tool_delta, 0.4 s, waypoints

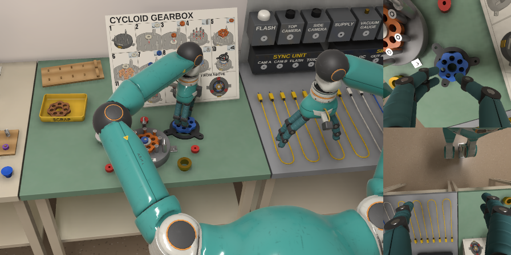R 333 875 817, 0 100 0, -99 0 -13, 126, tips 0 -75 146, 12 74 147, -12 74 147. L 20 1018 1021, -2 100 -3, 36 3 93, 29, tips 0 24 145, 12 -23 147, -12 -22 147. Base. Camera 1081, 3 72 69, 100 -4 0

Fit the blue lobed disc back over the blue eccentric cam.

R500500500 L500501513499500500499t500500500i500500500m500500500 B500500500
